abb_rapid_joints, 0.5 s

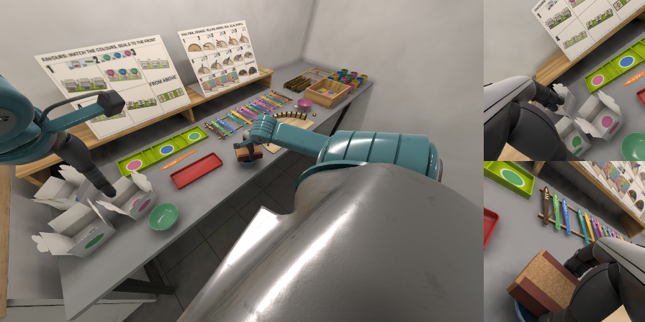R joints -15 53 12 125 22 -81 62, 381 -463 862, 0 0 -100, 75 -66 0, 56, tips 15 10 125, 21 81 125, 4 81 125. L joints 97 4 -68 107 56 -115 88, 436 -38 1120, 0 0 -100, -100 0 0, 96, tips 15 12 123, 21 -106 124, 4 -106 125. Torso joints 306. Base. Head -53 49. Camera 115 -61 1358, 39 -52 -76, -80 -60 0
T_ROB_R: MoveAbsJ [-14.5,52.8,12.5,125.4,21.8,-81.4,62.1], vmax, fine, tool0;
T_ROB_R: g_MoveTo 56.1;
T_ROB_R: Set_thumb [14.8,9.9,124.6];
T_ROB_R: Set_index [21.0,80.8,125.4];
T_ROB_R: Set_middle [3.9,81.1,125.3];
T_ROB_L: MoveAbsJ [96.7,4.0,-68.2,107.3,56.2,-115.1,88.1], vmax, fine, tool0;
T_ROB_L: g_MoveTo 96.0;
T_ROB_L: Set_thumb [15.2,12.0,123.1];
T_ROB_L: Set_index [21.2,-105.7,124.2];
T_ROB_L: Set_middle [4.1,-106.2,125.3];
Set_torso [305.7];
Set_base [0.0,0.0,0.0];
Set_head [-53.0,49.3];

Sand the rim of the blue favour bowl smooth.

T_ROB_R: MoveAbsJ [-12.9,53.1,10.4,125.5,21.5,-82.4,63.1], vmax, fine, tool0;
T_ROB_R: g_MoveTo 41.0;
T_ROB_R: Set_thumb [17.1,38.5,120.4];
T_ROB_R: Set_index [20.1,63.0,122.3];
T_ROB_R: Set_middle [4.1,70.4,123.3];
T_ROB_L: MoveAbsJ [96.8,4.0,-68.2,107.2,56.2,-115.0,88.0], vmax, fine, tool0;
Set_torso [304.9];
Set_base [-0.1,0.0,0.0];
